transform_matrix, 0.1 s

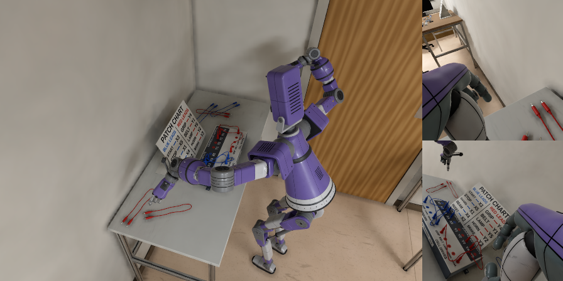R 288 -385 418, 16 21 -96, 59 76 27, 11, tips 17 28 106, 18 65 108, 6 44 74, -10 40 66. L 471 576 190, 36 12 -92, 18 -98 -6, 47, tips 15 -4 123, 15 -89 124, 6 -43 74, -10 -40 66. Base. Camera -290 1122 1466, 43 -57 -70, -80 -60 -1
right matrix: -0.793 0.587 0.163 0.288 0.609 0.764 0.214 -0.385 0.001 0.269 -0.963 0.418; gripper: 0.011; thumb: 0.017 0.028 0.106; index: 0.018 0.065 0.108; middle: 0.006 0.044 0.074; ring: -0.010 0.040 0.066
left matrix: 0.916 0.176 0.362 0.471 0.142 -0.983 0.118 0.576 0.376 -0.057 -0.925 0.190; gripper: 0.047; thumb: 0.015 -0.004 0.123; index: 0.015 -0.089 0.124; middle: 0.006 -0.043 0.074; ring: -0.010 -0.040 0.066
base: 0.000 0.000 0.000

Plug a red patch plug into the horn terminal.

right matrix: -0.793 0.586 0.163 0.288 0.609 0.764 0.215 -0.385 0.002 0.270 -0.963 0.418; thumb: 0.018 0.027 0.107; index: 0.017 0.065 0.107
left matrix: 0.807 0.473 0.354 0.468 0.416 -0.880 0.229 0.584 0.420 -0.038 -0.907 0.148; thumb: 0.016 -0.004 0.123
